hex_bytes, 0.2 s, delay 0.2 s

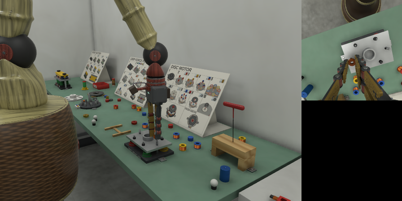R 16 353 803, 1 100 0, -30 0 96, 19. Base. Camera 449, 0 28 96, 100 1 0

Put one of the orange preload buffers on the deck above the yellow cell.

7FB7F6859800800800FF5800800800
